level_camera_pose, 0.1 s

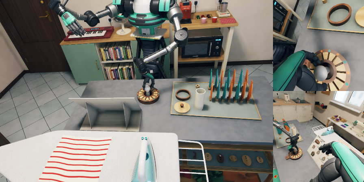R -422 425 1204, 38 90 18, 45 -1 -89, 96, tips 15 -12 123, 21 106 124, 4 106 125, -13 107 122, -28 104 102. L -31 892 1106, -29 93 -24, -72 -38 -58, 57, tips 15 -11 124, 23 -82 125, 7 -83 125, -10 -41 63, -22 -40 57. Base. Camera 1764, -8 63 77, 99 13 0
R394606551538590518545499411096t500500500i500500500m500500500r500500500l500500500 L492723527471593476428462442057t500500500i500500500m500500500r500500500l500500500 B500500500

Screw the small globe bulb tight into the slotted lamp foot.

R395606551 L492723526482592466456462419057r500500501
